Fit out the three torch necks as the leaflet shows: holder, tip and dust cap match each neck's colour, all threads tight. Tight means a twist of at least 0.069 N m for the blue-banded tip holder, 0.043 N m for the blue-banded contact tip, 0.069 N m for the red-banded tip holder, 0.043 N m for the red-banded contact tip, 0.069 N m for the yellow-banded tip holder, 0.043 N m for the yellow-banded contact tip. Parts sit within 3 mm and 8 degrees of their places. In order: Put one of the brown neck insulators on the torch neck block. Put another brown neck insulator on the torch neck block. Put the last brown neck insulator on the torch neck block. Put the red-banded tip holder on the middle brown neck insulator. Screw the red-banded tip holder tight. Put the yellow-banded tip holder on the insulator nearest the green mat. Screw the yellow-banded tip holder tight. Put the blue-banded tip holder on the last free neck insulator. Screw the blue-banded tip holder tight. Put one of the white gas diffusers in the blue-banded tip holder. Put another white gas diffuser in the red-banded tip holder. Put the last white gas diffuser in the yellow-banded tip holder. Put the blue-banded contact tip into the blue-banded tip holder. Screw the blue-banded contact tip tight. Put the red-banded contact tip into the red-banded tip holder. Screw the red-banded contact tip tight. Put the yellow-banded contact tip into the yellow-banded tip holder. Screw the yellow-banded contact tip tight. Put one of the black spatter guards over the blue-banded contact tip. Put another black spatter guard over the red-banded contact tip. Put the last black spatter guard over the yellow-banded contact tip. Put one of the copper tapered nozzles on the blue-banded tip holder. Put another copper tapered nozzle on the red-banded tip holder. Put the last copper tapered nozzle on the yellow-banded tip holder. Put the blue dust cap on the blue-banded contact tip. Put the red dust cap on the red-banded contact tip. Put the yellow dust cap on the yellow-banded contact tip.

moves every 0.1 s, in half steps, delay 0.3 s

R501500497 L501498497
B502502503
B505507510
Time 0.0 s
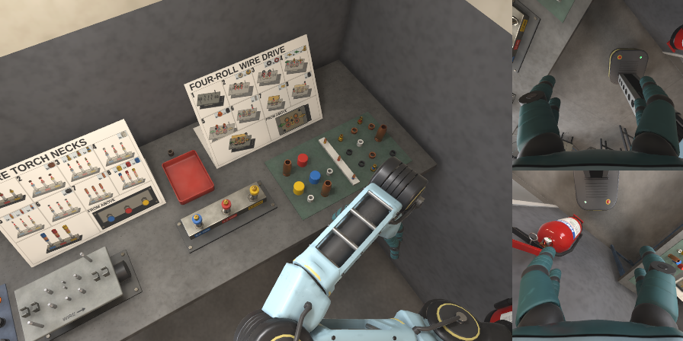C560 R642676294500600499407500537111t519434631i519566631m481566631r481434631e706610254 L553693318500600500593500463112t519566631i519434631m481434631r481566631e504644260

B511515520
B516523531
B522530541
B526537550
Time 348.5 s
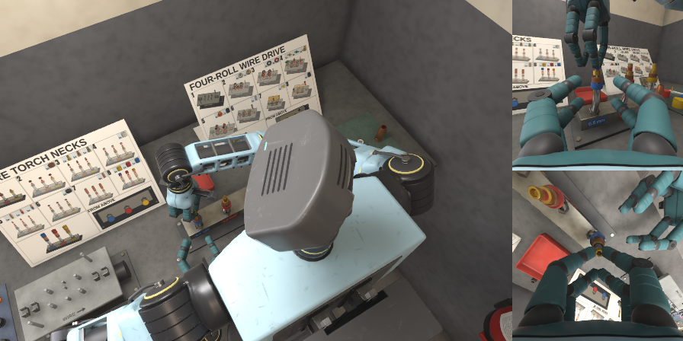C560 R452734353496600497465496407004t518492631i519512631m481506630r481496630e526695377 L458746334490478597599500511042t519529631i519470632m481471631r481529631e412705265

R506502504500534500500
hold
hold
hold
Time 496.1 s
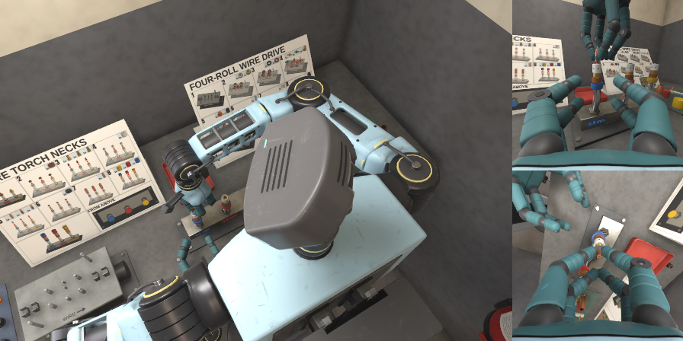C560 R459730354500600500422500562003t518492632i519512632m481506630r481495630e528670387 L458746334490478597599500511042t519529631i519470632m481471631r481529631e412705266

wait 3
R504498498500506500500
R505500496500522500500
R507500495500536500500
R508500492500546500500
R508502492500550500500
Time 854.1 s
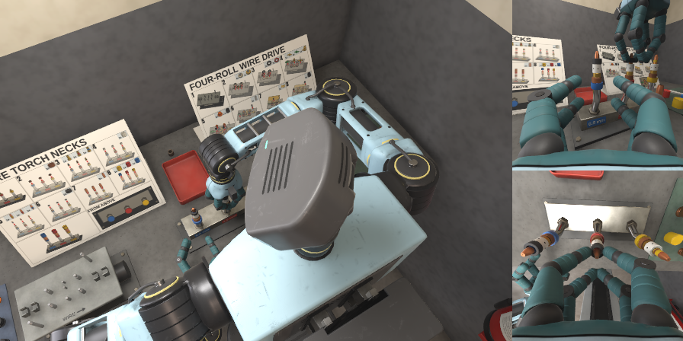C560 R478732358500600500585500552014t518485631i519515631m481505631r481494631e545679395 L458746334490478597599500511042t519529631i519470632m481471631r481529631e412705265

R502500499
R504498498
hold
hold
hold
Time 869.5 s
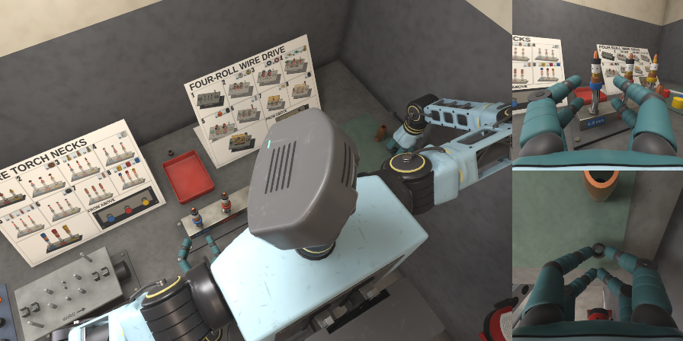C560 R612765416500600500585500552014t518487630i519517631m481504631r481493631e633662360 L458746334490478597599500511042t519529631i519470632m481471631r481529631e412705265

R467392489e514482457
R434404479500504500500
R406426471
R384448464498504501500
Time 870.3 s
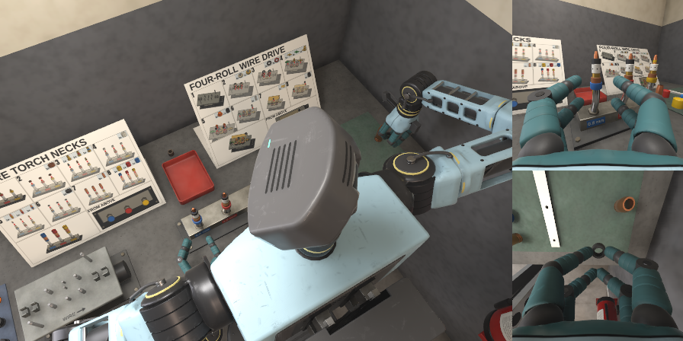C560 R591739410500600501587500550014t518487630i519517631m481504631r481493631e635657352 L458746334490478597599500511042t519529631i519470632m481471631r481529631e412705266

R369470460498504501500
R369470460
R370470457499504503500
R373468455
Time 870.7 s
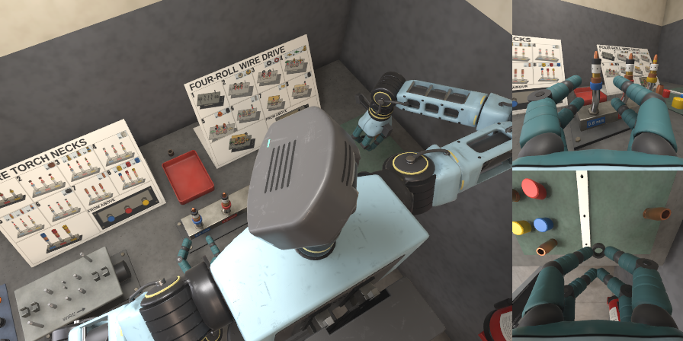C560 R573735404500600501588499548014t518487630i519517631m481504631r481493631e632660361 L458746334490478597599500511042t519529631i519470632m481471631r481529631e412704266

R375468455501504502500
R378468451
R378468447500504500500
R380466441i500485494e396526587
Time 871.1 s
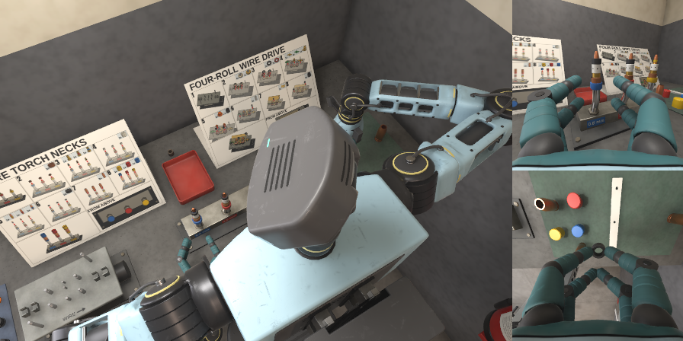C560 R549729397500600500589500546014t518487630i519517631m481504631r481493631e624666375 L458746334490478597599500511042t519529631i519470632m481471631r481529631e412704266

R380466437501504502500
R381466434499504503500
R381468432
R381470432498504501500
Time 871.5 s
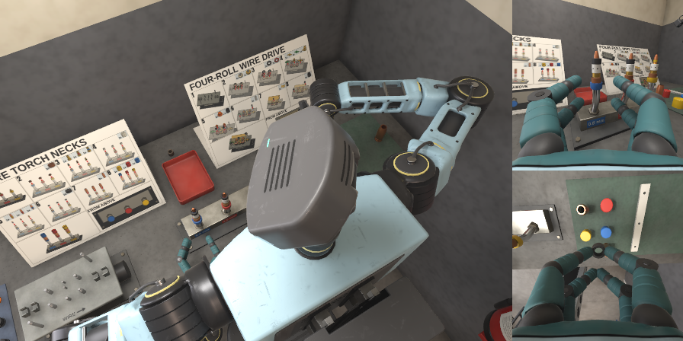C560 R530724388500600501590500545014t518487630i519517630m481504631r481493631e608671389 L458746334489478597599500511042t519529631i519470632m481471631r481529631e412705266

R382474432
R389484431500504500500e360502529
R401494434
R420510443501502502500
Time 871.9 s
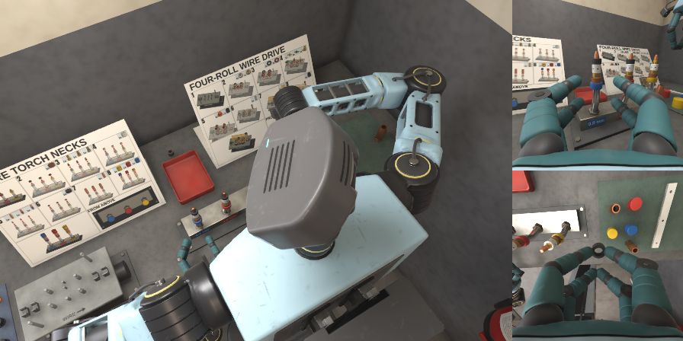C560 R513720379500600500590500543014t518487630i519517630m481504631r481493631e586674399 L458746334489478597599500511042t519529631i519470632m481471631r481529631e412705266

R443520455
R466528473
R487528486
hold
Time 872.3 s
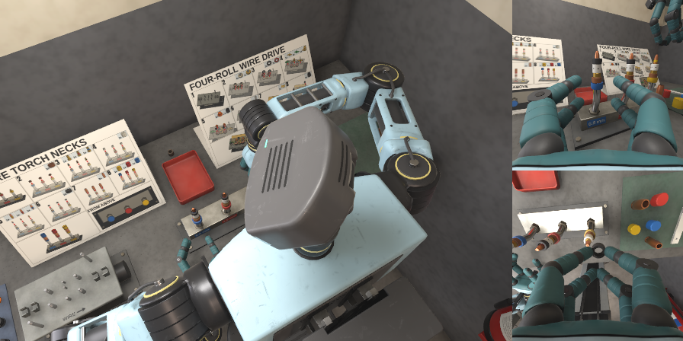C560 R498720370501600500591499542014t518487630i519517630m481504631r481493631e567674401 L458746334489478597599500511042t519529631i519470632m481471631r481529631e412705266

hold
hold
hold
R502500499
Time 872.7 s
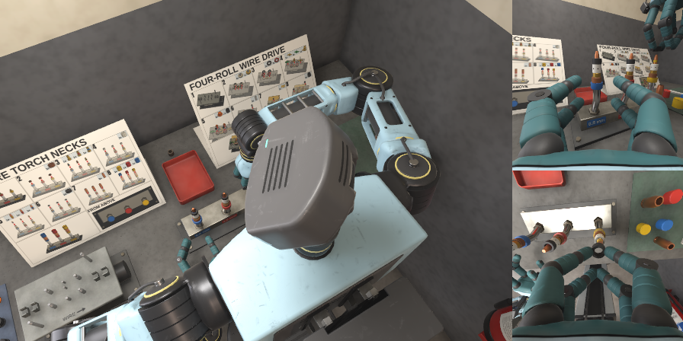C560 R496724368500600500591500542013t518487630i519517630m481504631r481493631e565676400 L458746334490478597599500511042t519529631i519470632m481471631r481529631e412705266

hold
hold
hold
hold
R504500498
hold
R504500500
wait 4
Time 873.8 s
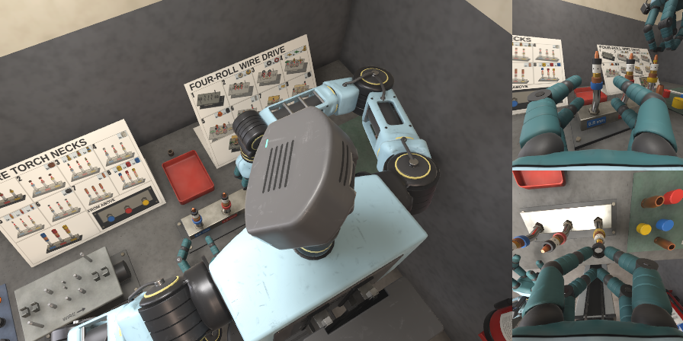C560 R496724368500600500591500542013t518487630i519517630m481504631r481493631e565676400 L458746334490478597599500511042t519529631i519470632m481471631r481529631e412705266

R504504498
R504508498
R504514500
R504514500
R504512500
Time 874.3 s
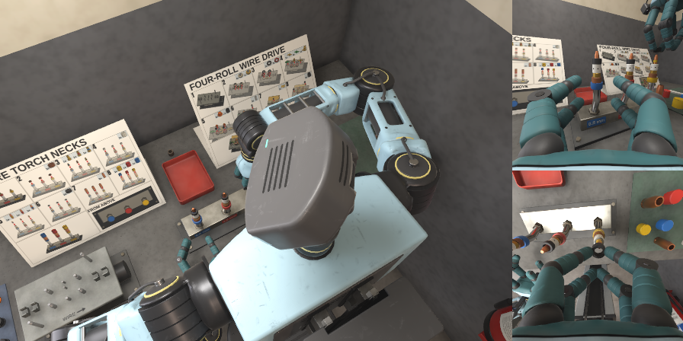C560 R496725368500600500591500542013t518487630i519517630m481504631r481493631e565676400 L458746334490478597599500511042t519529631i519470632m481471631r481529631e412705266

hold
hold
Rt500507498
R502500499
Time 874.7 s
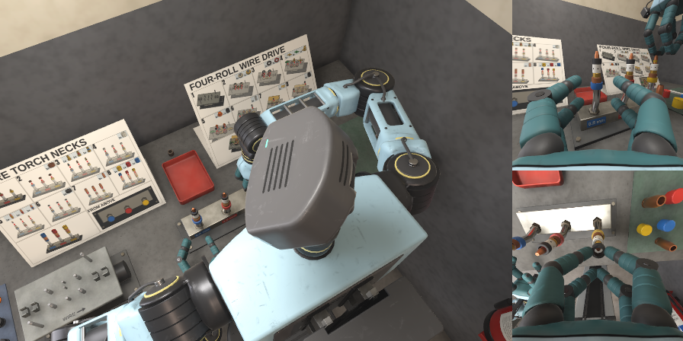C560 R497727368500600500591500542013t518487630i519517630m481504631r481493631e566677400 L458746334490478597599500511042t519529631i519470632m481471631r481529631e412705266

hold
hold
hold
hold
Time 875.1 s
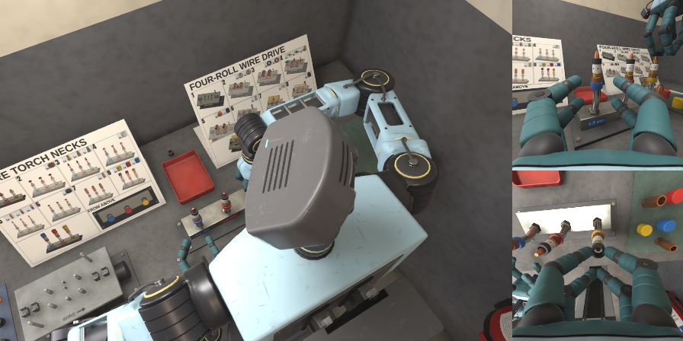C560 R497727369500600500591500542014t518486631i519516630m481504631r481493631e566677400 L458746334490478597599500511042t519529631i519470632m481471631r481529631e412705266

R501500497
hold
R501502497
hold
R504502498
R504502498
R504504498
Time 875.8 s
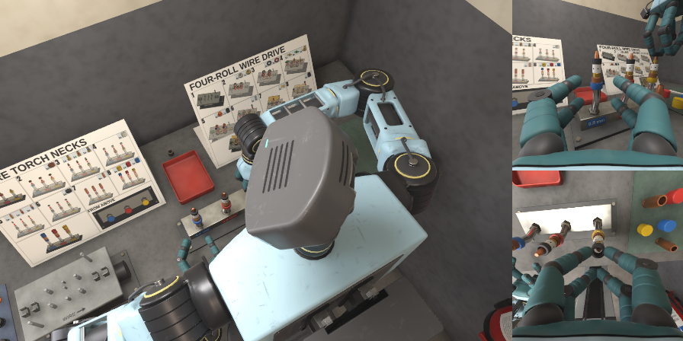C560 R497727368500600500591500542014t518486631i519516630m481504631r481493631e566678400 L458746334490478597599500511042t519529631i519470632m481471631r481529631e412705266

R503506497
hold
R501506497
R502506499
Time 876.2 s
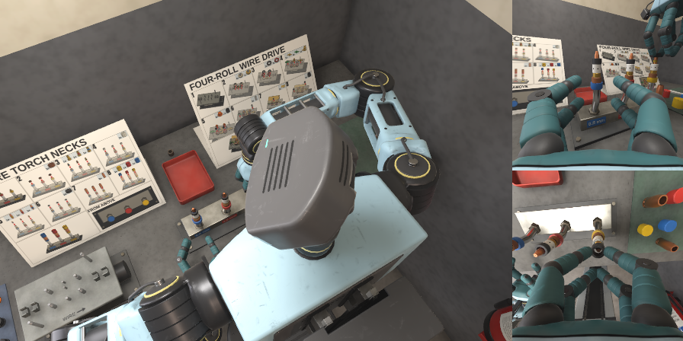C560 R497728368500600500591500542014t518486631i519516630m481504631r481493631e566678400 L458746334490478597599500511042t519529631i519470632m481471631r481529631e412705266

R504506498
R504506498
R504506498
R502508499
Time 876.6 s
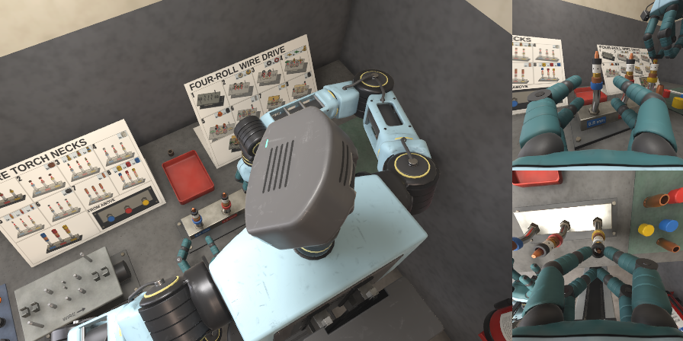C560 R497729368500600500591500542014t518486631i519516630m481504631r481493631e566678400 L458746334490478597599500511042t519529631i519470632m481471631r481529631e412705266

R502508499
R502506499
R502506499
hold
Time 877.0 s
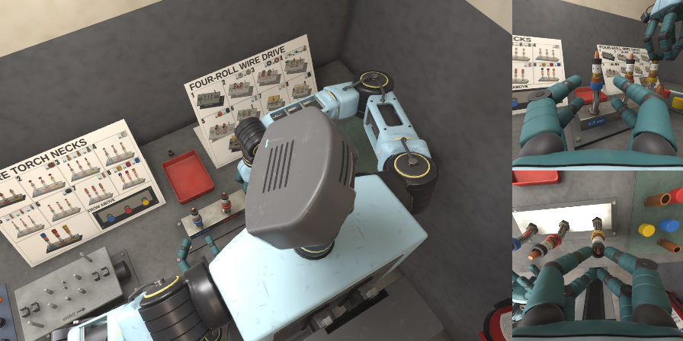C560 R497730368500600500591500542014t518486631i519516630m481504631r481493631e566679400 L458746334490478597599500511042t519529631i519470632m481471631r481529631e412705266

R502506499
R501506497
R501506497
R501506497
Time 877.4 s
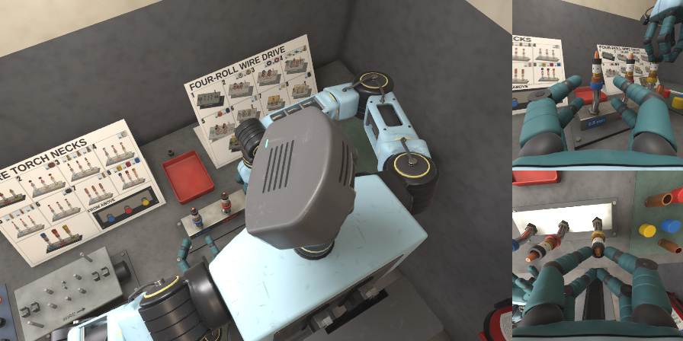C560 R497731368500600500591500542014t518486631i519516630m481504631r481493631e566679400 L458746334490478597599500511042t519529631i519470632m481471631r481529631e412705266

R502508499
hold
R502498499
hold
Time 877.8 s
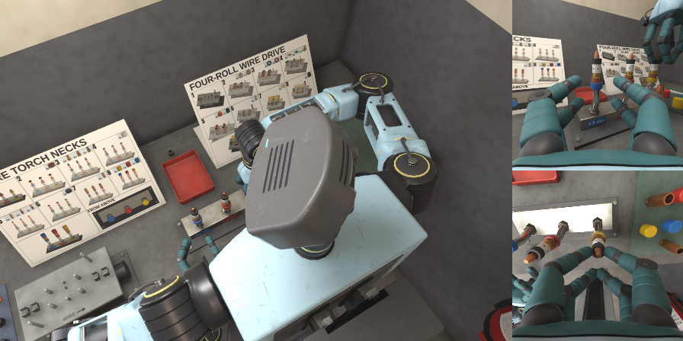C560 R497732368500600500591500542014t518486631i519516630m481504631r481493631e566680400 L458746334490478597599500511042t519529631i519470632m481471631r481529631e412705266

hold
Rt500509497i500487495
hold
hold
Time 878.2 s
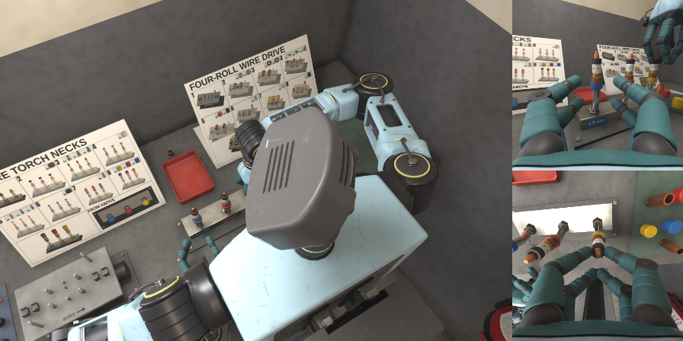C560 R497732368500600500591500542013t518486631i519516630m481504631r481493631e566680400 L458746334490478597599500511042t519529631i519470632m481471631r481529631e412705266

hold
R502500499
hold
R502502499
hold
hold
R502502499
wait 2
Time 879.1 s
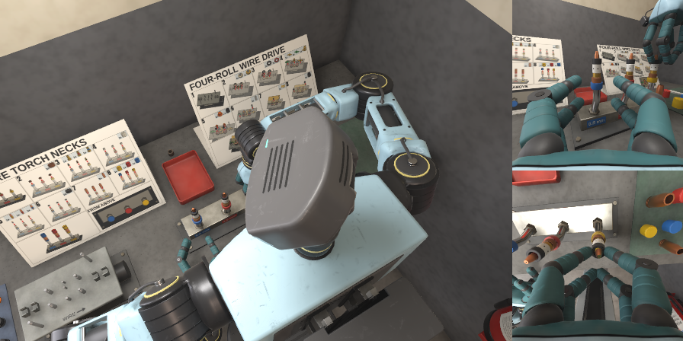C560 R497732368500600500591500542013t518486631i519516630m481504631r481493631e566680400 L458746334490478597599500511042t519529631i519470632m481471631r481529631e412705266

R502502499t500504499i500493498m500492497r500508497
Rt500499500i500499500m500499500r500499500
Rt500498500i500502500m500502500r500498500
Rt500496500i500504500m500504500r500496500
Rt500490500i500511500m500516499r500486499
Rt500489500i500513500m500518499r500485500
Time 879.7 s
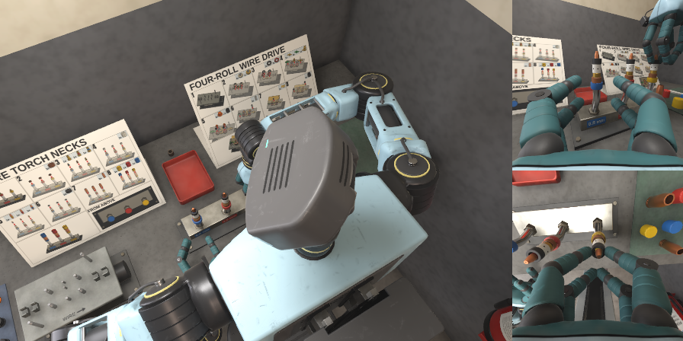C560 R497732368500600500591500542016t518484631i519517631m481506632r481491631e566680400 L458746334490478597599500511042t519529631i519470632m481471631r481529631e412705266

Rt500495500i500507501
Ri500499500
Rm500503500
hold
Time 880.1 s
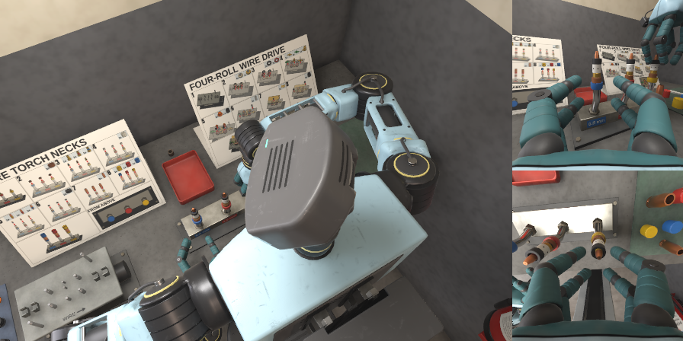C560 R497733368500600500591500542037t518475631i519528631m481521631r481478631e566680400 L458746334490478597599500511042t519529631i519470632m481471631r481529631e412705266

Ri500498500
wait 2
R502492499
R503482501
R503466501
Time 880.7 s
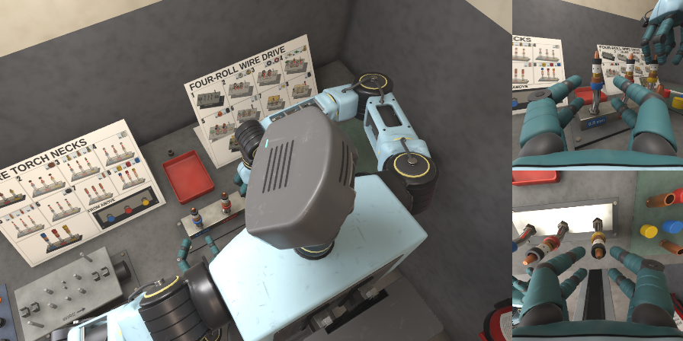C560 R497733368500600500591500542032t518476631i519524631m481524631r481476631e566680400 L458746334490478597599500511042t519529631i519470632m481471631r481529631e412705266

R505450502
R519440509
R539442520
R566460536497500499500
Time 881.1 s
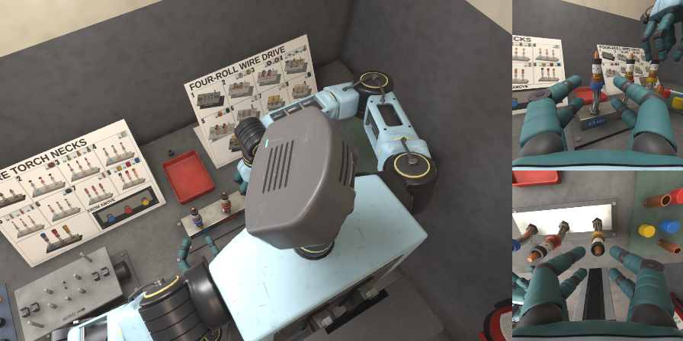C560 R497728369500600500591500542031t518476631i519524631m481524631r481476631e566678400 L458746334490478597599500511042t519529631i519470632m481471631r481529631e412705266

R589486553495500498500t500499500i500501500m500501500r500499500
R604506563494498496500
R610516567494498496500t500498500i500502500m500502500r500498500
R612520566493496494500
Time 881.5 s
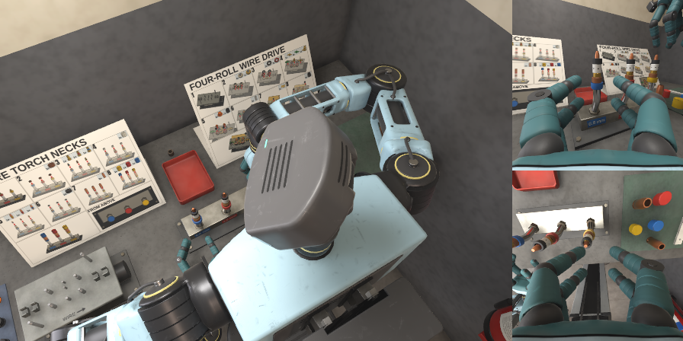C560 R505721373500600499591501542032t518476631i519524631m481524631r481476631e576675400 L458746334490478597599500511042t519529631i519470632m481471631r481529631e412705266

R611520565493496494500t500498500i500502500m500502500r500498500
R613520564493496494500
R611520565494498496500i500502500m500502500
R611518565494498496500t500499500m500501500r500499500
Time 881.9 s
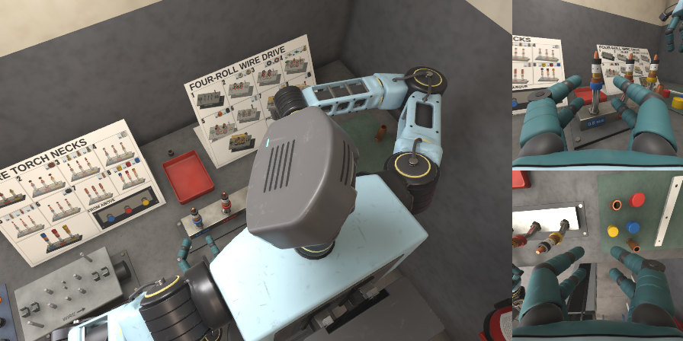C560 R522724384502600495590501543035t518474631i519526631m481526631r481474631e597673395 L458746334490478597599500511042t519529631i519470632m481471631r481529631e412704266

R611516565495498493500t500498500i500502500m500502500r500498500
R610516565495498493500m500501500
R610518565495498493500m500502500
R608518566494498496500i500501500
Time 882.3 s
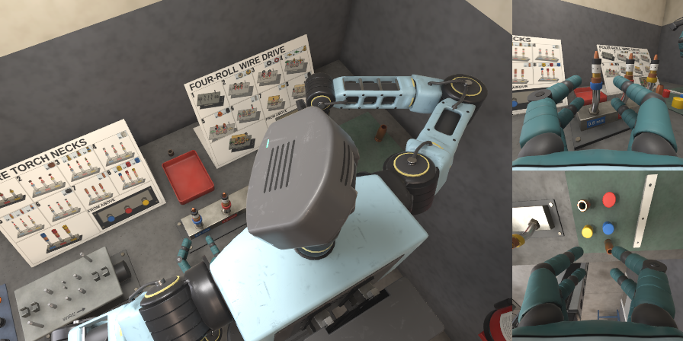C560 R540727395503600491590501544038t518473631i519527631m481527631r481473631e613670385 L458746334490478597599500511042t519529631i519470632m481471631r481529631e412704266

R610518565494498496500
R610518565494498496500
R610518565496498495500
R609520564495496493500
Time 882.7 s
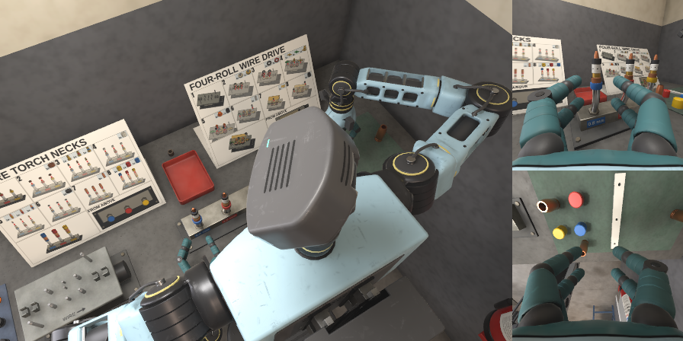C560 R558730406506599487589501545041t518471631i519528631m481529631r481472631e622667377 L458746334490478597599500511042t519529631i519470632m481471631r481529631e412704266

R609520564495496493500
R609522564493496494500
R609524564494498496500
R610524565494498496500
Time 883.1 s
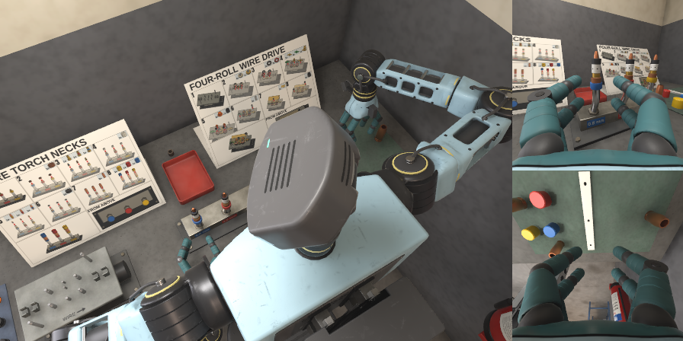C560 R576734416508598484588500547041t518471631i519529631m481529631r481472631e625666373 L458746334490478597599500511042t519529631i519470632m481471631r481529631e412705266

R608526566496498495500
R590542556495496493500
R569560542
R539574524498498495500
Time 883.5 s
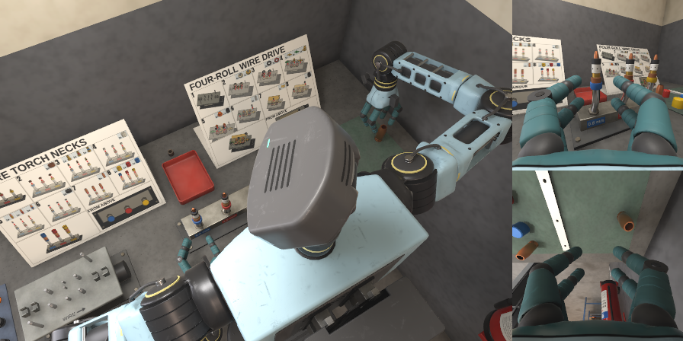C560 R593738427510597480588501548041t518471631i519529631m481529631r481472631e625666373 L458746334490478597599500511042t519529631i519470632m481471631r481529631e412704266

R518572512
R506560504
R500544500
R498526496
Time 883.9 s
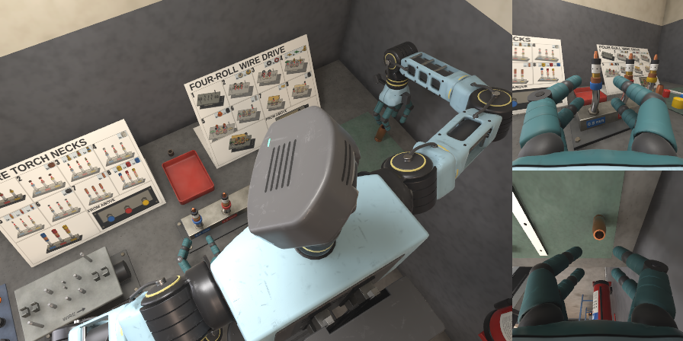C560 R603748433512597477587501549041t518471631i519529631m481529631r481472631e622670377 L458746334490478597599500511042t519529631i519470632m481471631r481529631e412704266

hold
hold
hold
hold
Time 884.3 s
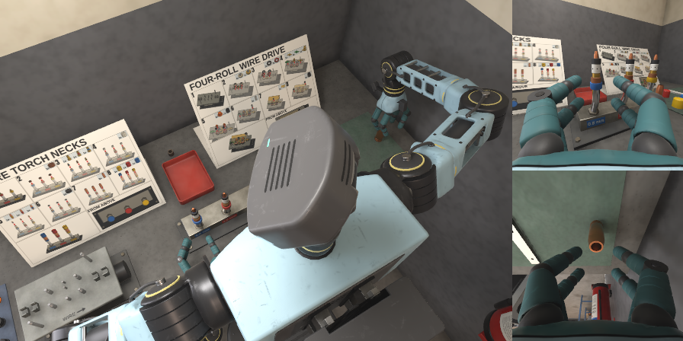C560 R603754433513597478587500549041t518471631i519529631m481529631r481472631e620672379 L458746334490478597599500511042t519529631i519470632m481471631r481529631e412705266

hold
hold
R497498497
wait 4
R498500496
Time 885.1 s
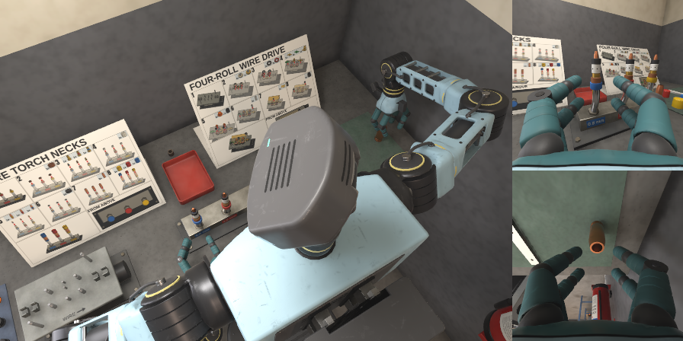C560 R602754433513597478587500549041t518471631i519529631m481529631r481472631e620672379 L458746334490478597599500511042t519529631i519470632m481471631r481529631e412705266

R498504496
R498510495
R500512496
R500514496
R501514497e496498506
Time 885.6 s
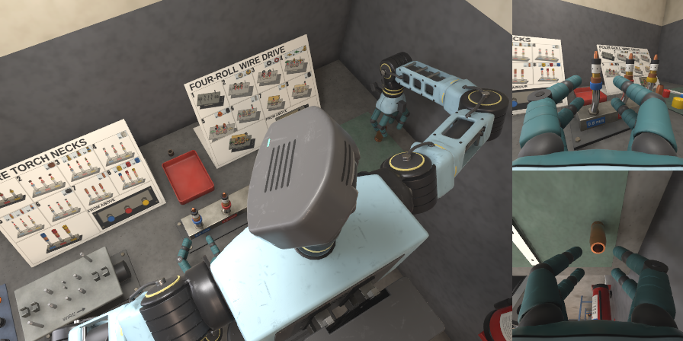C560 R602755432513597478587500549041t518471631i519529631m481529631r481472631e620672379 L458746334490478597599500511042t519529631i519470632m481471631r481529631e412705266

R499514498
R499512498
R498512496
R498512496
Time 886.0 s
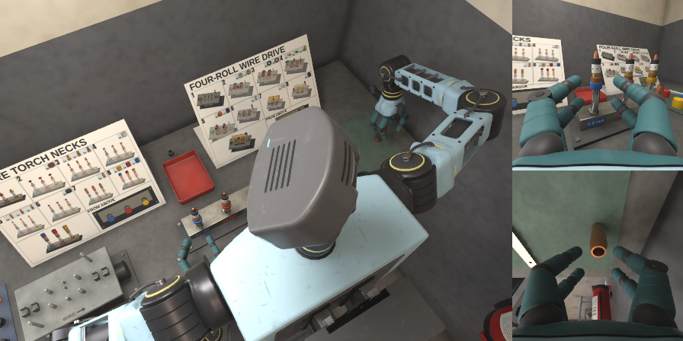C560 R602757432513597478587500549041t518471631i519529631m481529631r481472631e620672379 L458746334490478597599500511042t519529631i519470632m481471631r481529631e412705265

R498512496
R501512497
R501512497
R501512497
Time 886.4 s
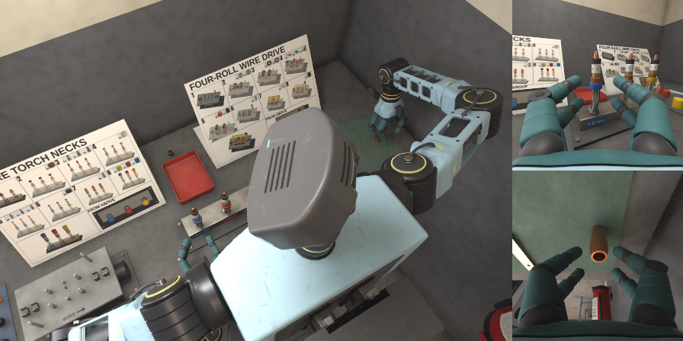C560 R602759432513597478587500549041t518471631i519529631m481529631r481472631e619673380 L458746334490478597599500511042t519529631i519470632m481471631r481529631e412705265

R499510498
R499508498
hold
hold
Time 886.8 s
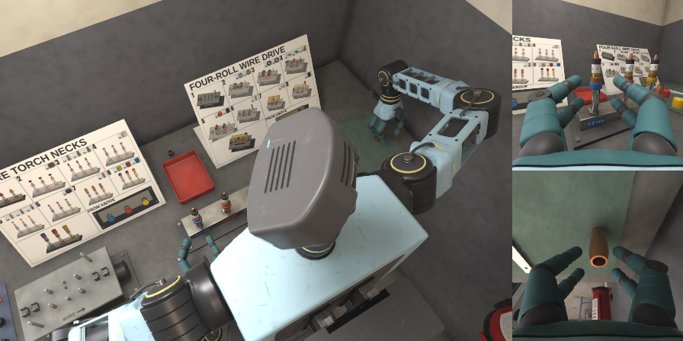C560 R602762432513597478587500549041t518471631i519529631m481529631r481472631e618673380 L458746334490478597599500511042t519529631i519470632m481471631r481529631e412705265

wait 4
R501500497
hold
hold
hold
Rt500505500i500495500m500495500r500506500
hold
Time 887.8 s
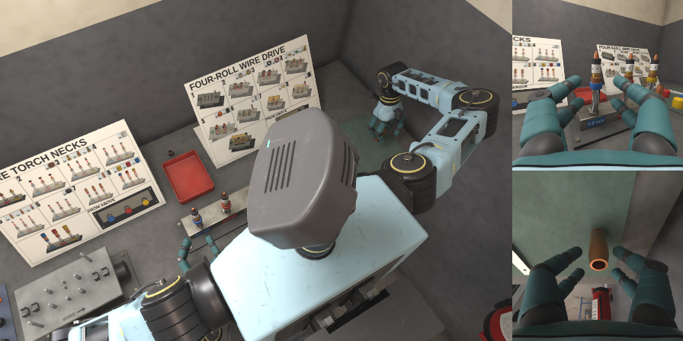C560 R602763432513597478587500549041t518471631i519529631m481529631r481472631e618674381 L458746334490478597599500511042t519529631i519470632m481471631r481529631e412705265

Rt500505500m500495500
Rt500505500i500495500m500495500r500506500
Rt500505500i500495500m500495500r500506500
Rt500505500m500495500r500506500
Rt500505500i500496500m500495500r500506500
